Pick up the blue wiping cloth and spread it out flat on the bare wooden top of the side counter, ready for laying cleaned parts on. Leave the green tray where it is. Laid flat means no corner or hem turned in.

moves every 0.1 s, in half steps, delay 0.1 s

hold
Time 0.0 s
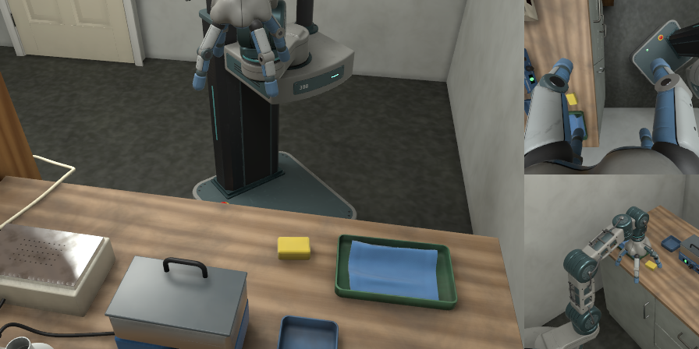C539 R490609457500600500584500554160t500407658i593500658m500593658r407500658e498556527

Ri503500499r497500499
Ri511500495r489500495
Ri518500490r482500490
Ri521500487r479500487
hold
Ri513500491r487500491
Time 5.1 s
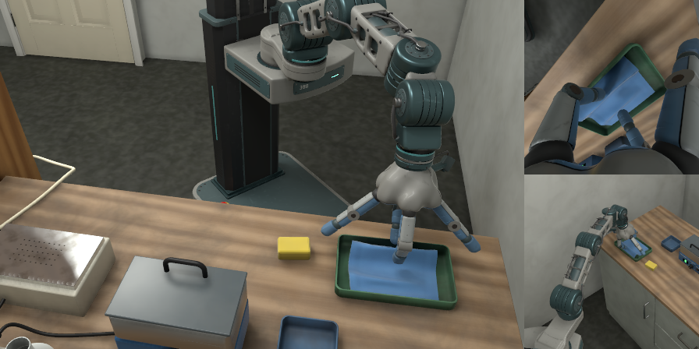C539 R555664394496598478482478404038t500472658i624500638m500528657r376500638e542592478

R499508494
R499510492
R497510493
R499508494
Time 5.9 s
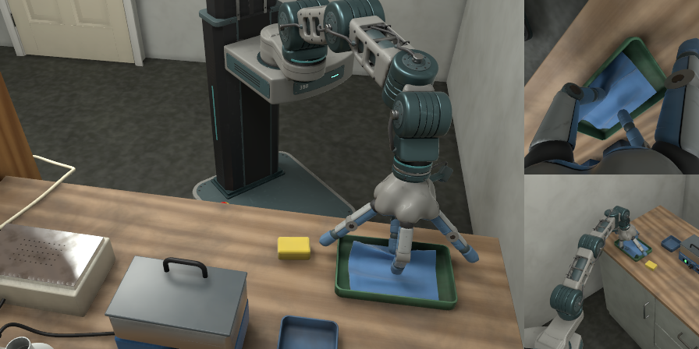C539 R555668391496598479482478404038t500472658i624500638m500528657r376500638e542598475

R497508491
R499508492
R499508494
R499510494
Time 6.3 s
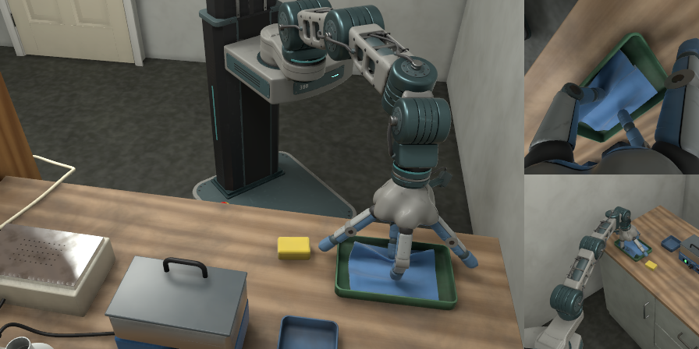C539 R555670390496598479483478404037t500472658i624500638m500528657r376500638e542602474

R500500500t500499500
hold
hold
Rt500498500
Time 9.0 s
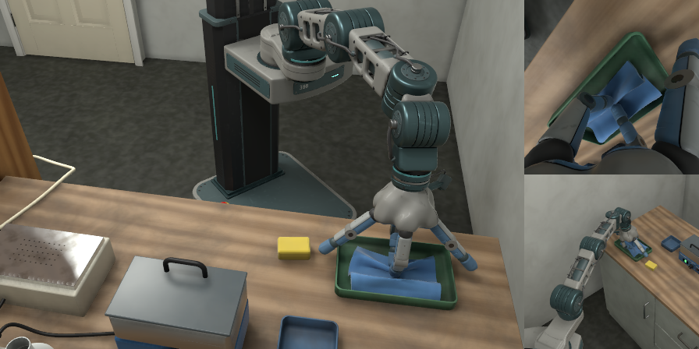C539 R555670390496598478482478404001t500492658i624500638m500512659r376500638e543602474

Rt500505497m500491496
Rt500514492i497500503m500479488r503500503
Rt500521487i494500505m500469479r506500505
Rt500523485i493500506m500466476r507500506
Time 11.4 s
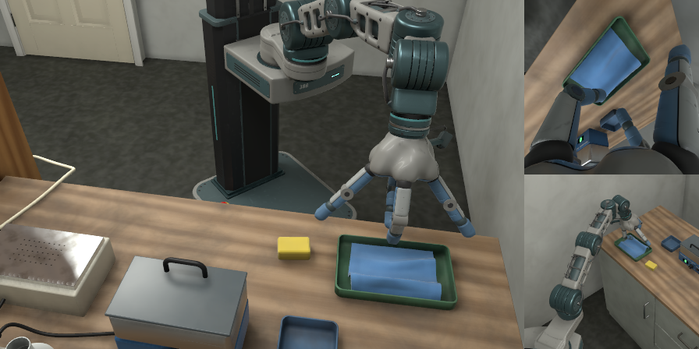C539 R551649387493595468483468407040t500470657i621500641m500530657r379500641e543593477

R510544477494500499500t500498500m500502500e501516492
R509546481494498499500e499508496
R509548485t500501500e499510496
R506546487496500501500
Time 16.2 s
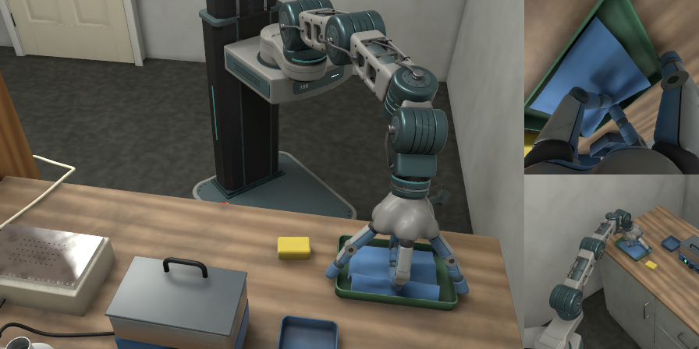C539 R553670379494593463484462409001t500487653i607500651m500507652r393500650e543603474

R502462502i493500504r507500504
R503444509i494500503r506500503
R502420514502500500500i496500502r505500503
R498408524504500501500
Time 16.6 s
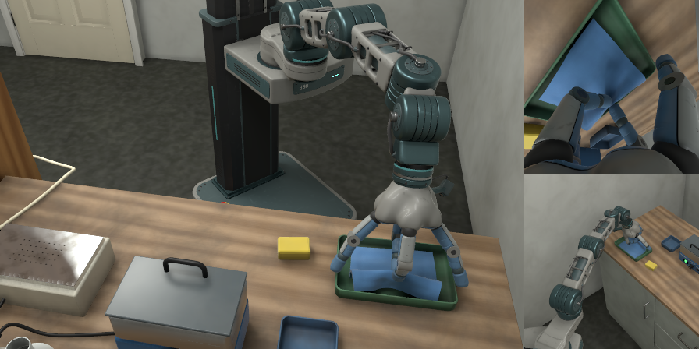C539 R553661380493592462483462409001t500487653i600500655m500507652r400500654e544599475

R494408537508500499500i498500501
R494418548511500498500
R498452536509500497500
R499484518t500512494
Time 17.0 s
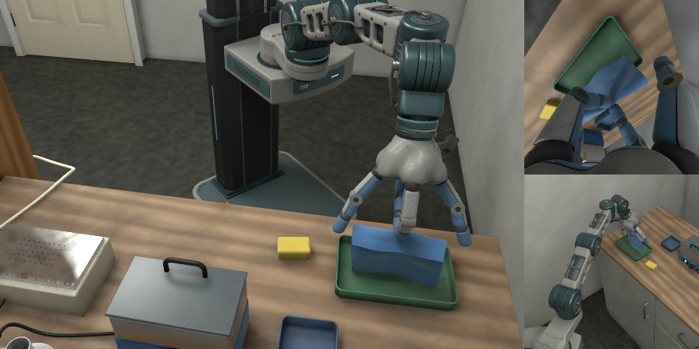C539 R552643388495594466483466408001t500487653i598500656m500507652r403500656e544592478

hold
hold
hold
hold
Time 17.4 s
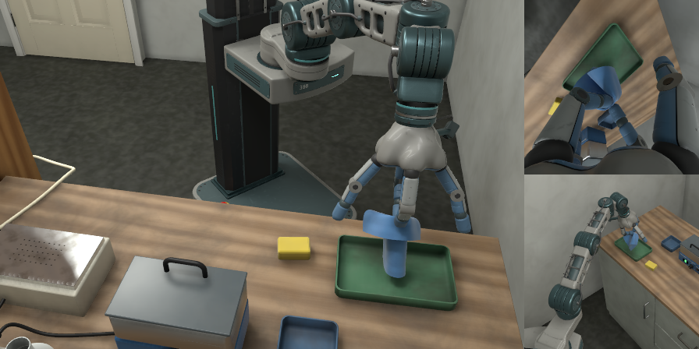C539 R552642389495595468482467407001t500487654i598500656m500507652r403500656e544592479

hold
Rm500483488
hold
hold
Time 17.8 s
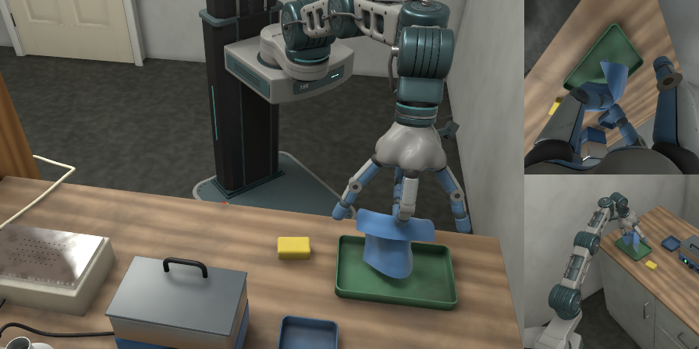C539 R552642389495595468482468407001t500487654i598500656m500507652r403500656e544592479

R500500500
hold
hold
hold
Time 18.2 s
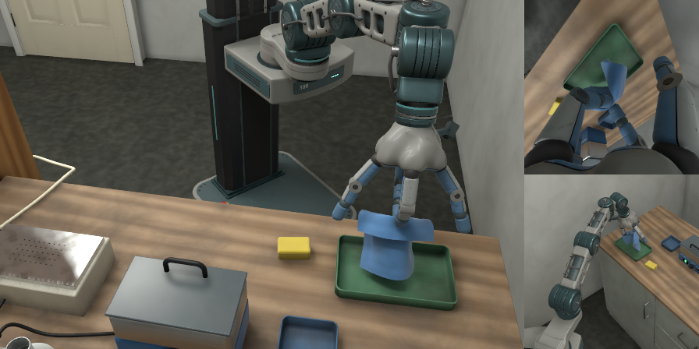C539 R552642389495595468482468407001t500487654i598500656m500507652r403500656e544592479

hold
hold
hold
hold
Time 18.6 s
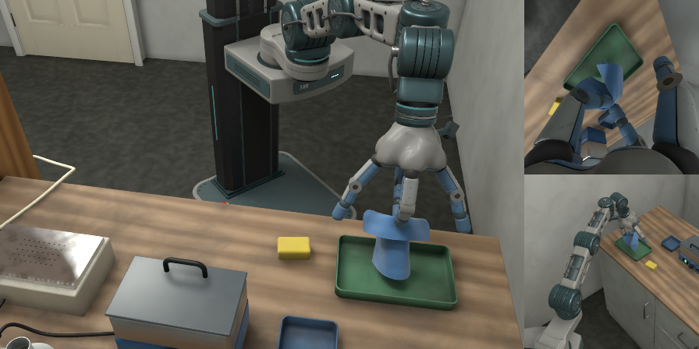C539 R552642389495595468482468407001t500487654i598500656m500507652r403500656e544592479

hold
hold
hold
hold
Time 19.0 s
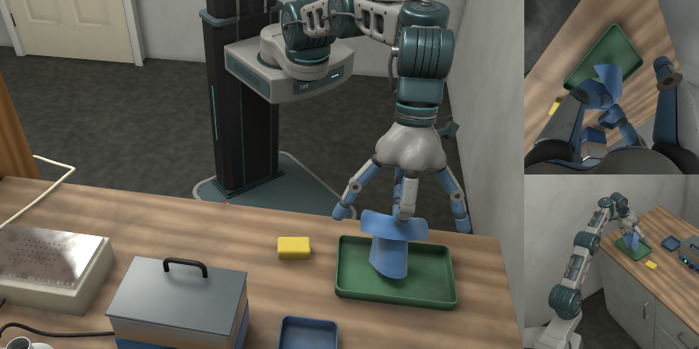C539 R552642389495595468482468407001t500487654i598500656m500507652r403500656e544592479

hold
hold
hold
hold
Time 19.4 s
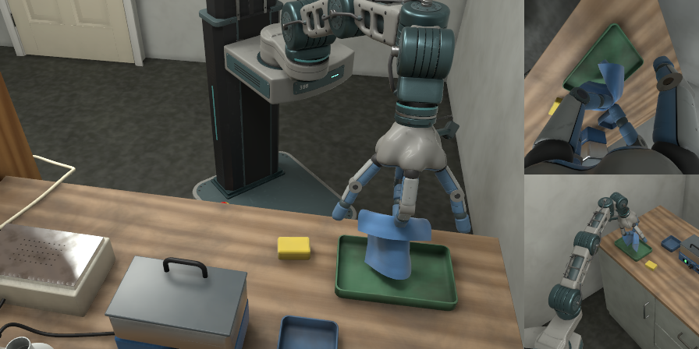C539 R552642389495595468482468407001t500487654i598500656m500507652r403500656e544592479

hold
hold
hold
hold
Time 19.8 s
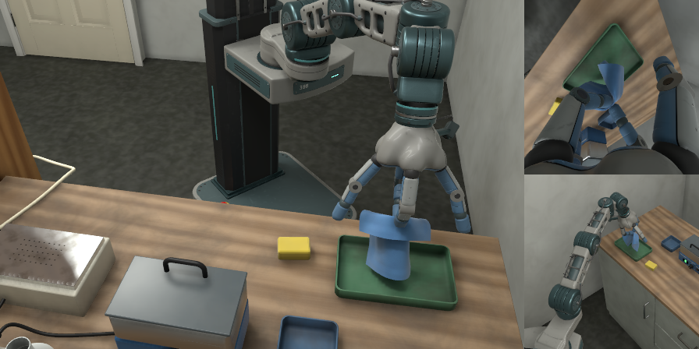C539 R552642389495595468482468407001t500487654i598500656m500507652r403500656e544592479

hold
hold
hold
hold
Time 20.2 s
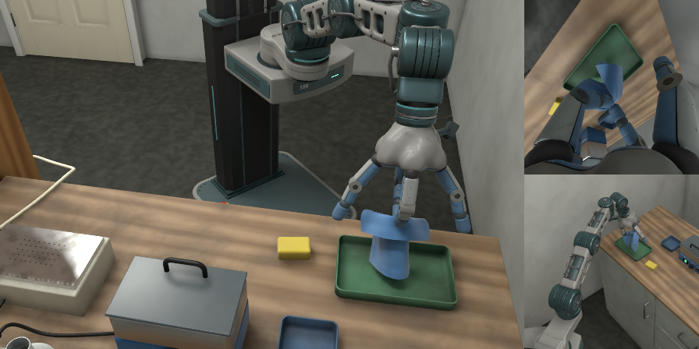C539 R552642389495595468482468407001t500487654i598500656m500507652r403500656e544592479

hold
hold
hold
hold
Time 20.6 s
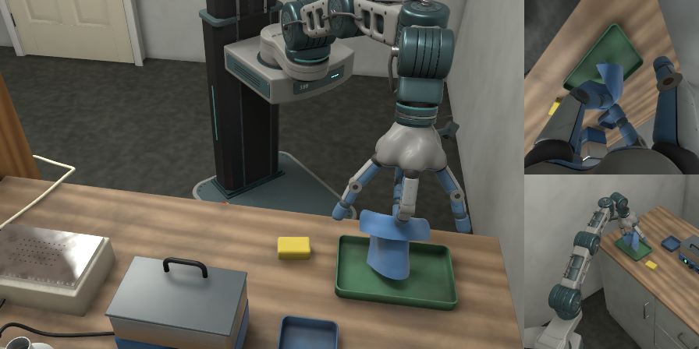C539 R552642389495595468482468407001t500487654i598500656m500507652r403500656e544592479

hold
hold
hold
hold
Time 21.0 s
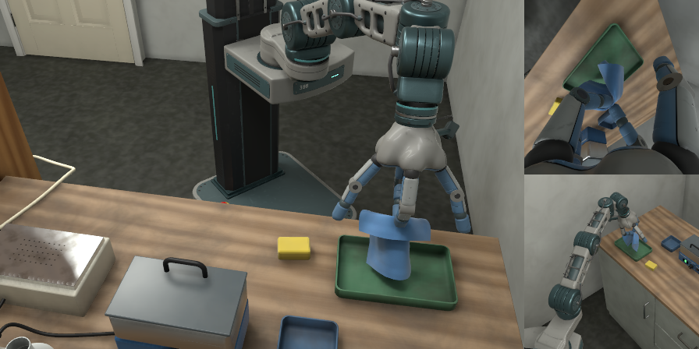C539 R552642389495595468482468407001t500487654i598500656m500507652r403500656e544592479

hold
hold
hold
hold
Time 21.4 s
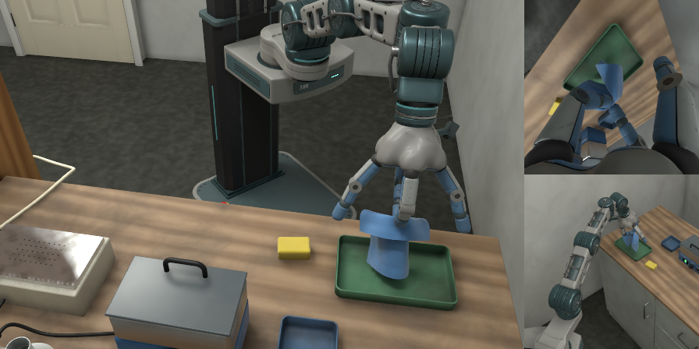C539 R552642389495595468482468407001t500487654i598500656m500507652r403500656e544592479

hold
hold
hold
hold
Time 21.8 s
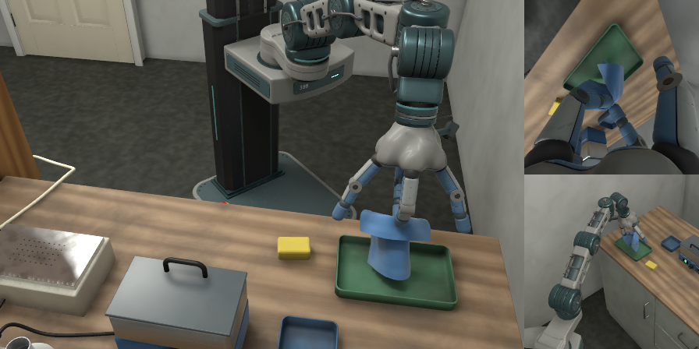C539 R552642389495595468482468407001t500487654i598500656m500507652r403500656e544592479

hold
hold
hold
hold
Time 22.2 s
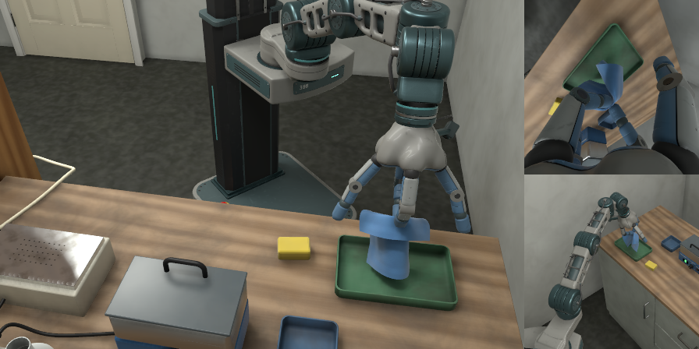C539 R552642389495595468482468407001t500487654i598500656m500507652r403500656e544592479

hold
R481490507500500502500
R463482518499500504500
R444476531
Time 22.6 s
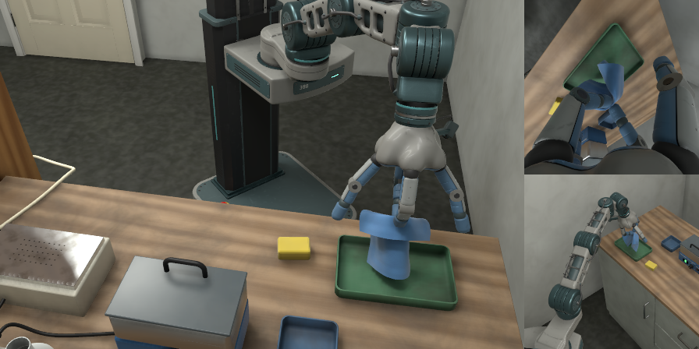C539 R550641390494594468483467407001t500487654i598500656m500507652r403500656e542586481

R435478540502500500500
R421482548509502497500
R410486552513502496500
R404492555515502496500
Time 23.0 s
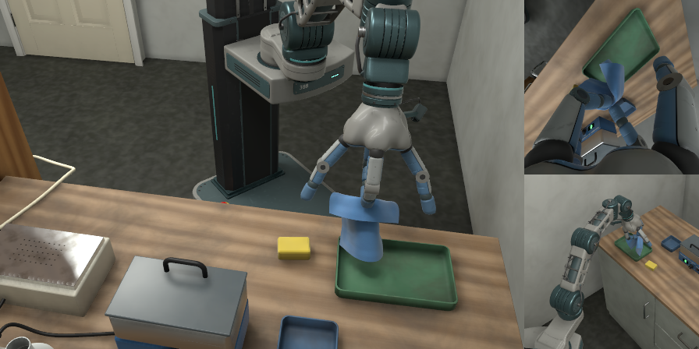C539 R535637399494595471482470406001t500487654i598500656m500507652r403500656e531573490

R404496555517502497500
R404500555517502497500
R402502555517502497500
R402502555517502497500
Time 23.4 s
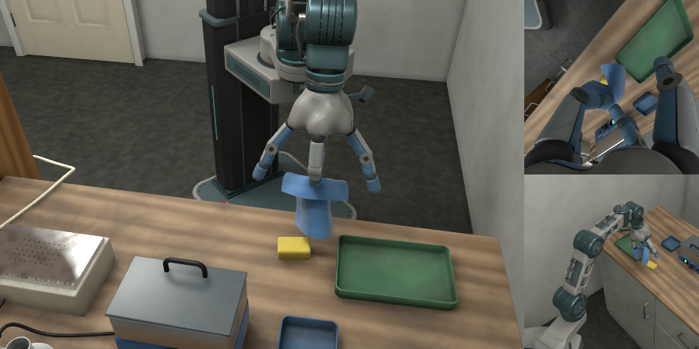C539 R515637411495598481480480404001t500487654i597500656m500507652r403500656e519568496

R402502553517502497500
R403504549515502496500m500483489
R399506544515502496500
R403506537517502497500
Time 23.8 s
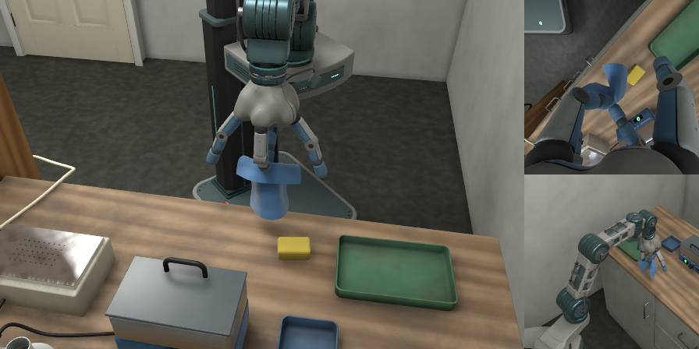C539 R494637422498600492479491403001t500487654i597500656m500506652r403500656e508567498

R408510527514500498500
R420518519508500499500
R431524515t500513493
R450538506
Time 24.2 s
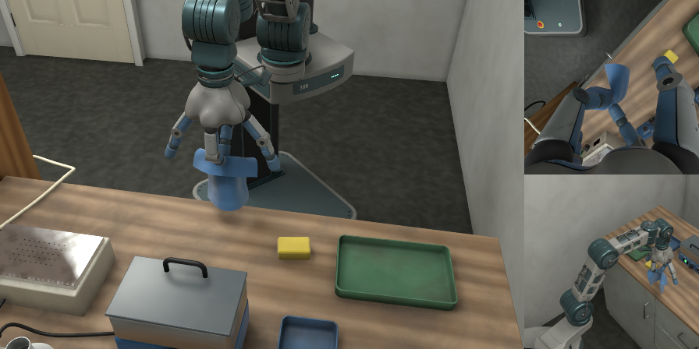C539 R475640428499600500478500402001t500487654i597500656m500506652r403500656e498569496

R471554493
R482562473
R485562453
R485558433498500502500
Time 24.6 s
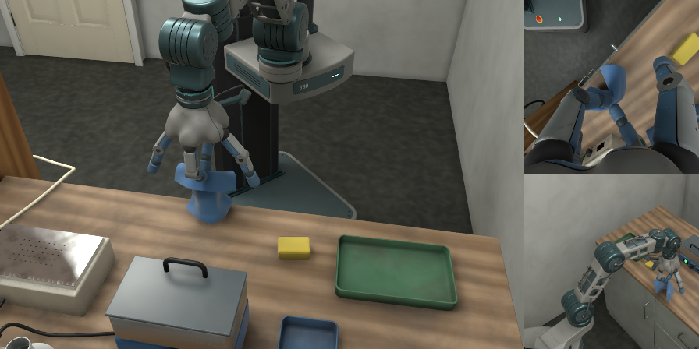C539 R469651425499600500478500402001t500487654i597500656m500506652r403500656e494575489

R483552418494500501500
R483540416489500502500
R484528424487500504500
R488518439487500504500
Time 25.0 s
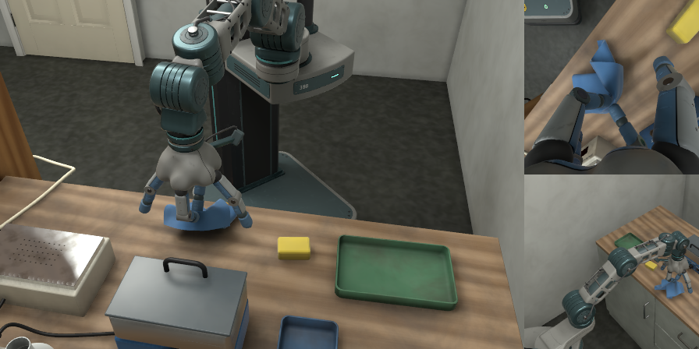C539 R465661408498600496478496402001t500487654i597500656m500506652r403500656e489592478

R492514452488500502500
R496520477496500501500
R500528502504500499500m500482488
R504534515509500497500
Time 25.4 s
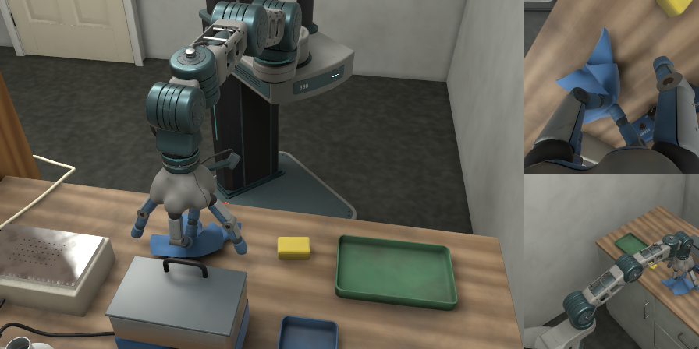C539 R464666401497600492478492403001t500487654i597500656m500506652r403500656e488601475

R503532519509500497500
R504520513506500499500
hold
hold
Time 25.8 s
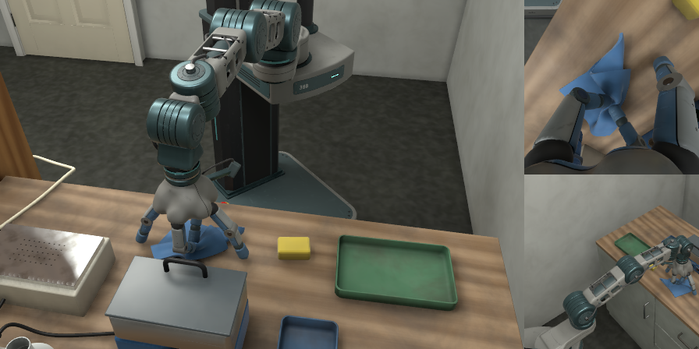C539 R464671404498600497478497402001t500487654i597500656m500506652r403500656e488602474

hold
R500500500
R500502500m500483489
Rt500506496i507500497m500492494r493500496
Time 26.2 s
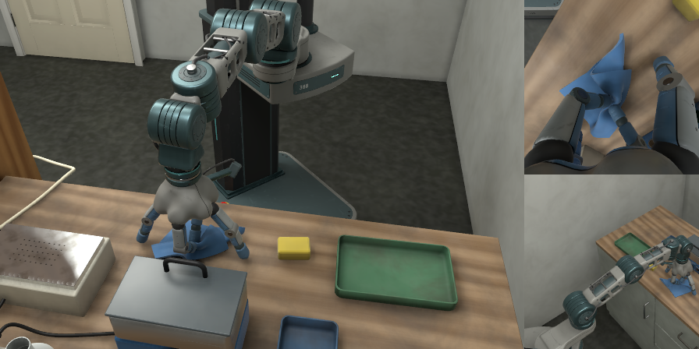C539 R464671404498600497478497402001t500487654i597500656m500506652r403500656e488602474

Rt500493501i515500492m500510502r482500489
Rt500483503i522500486m500523505r482500489
Rt500481504i518500487m500526506r486500491
Rt500487502i512500491r488500490
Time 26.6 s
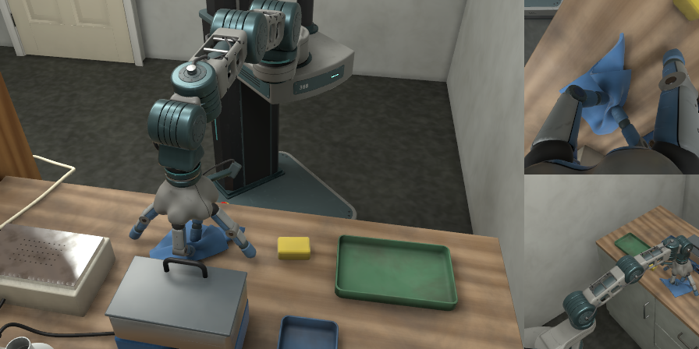C539 R464671404498600497478497402031t500473657i616500645m500523656r386500646e488602474

Rt500496501i508500493m500509502r490500492
Rm500502500
Rt500494500m500506500
R500500502502500498500t500483500i501500499m500516500
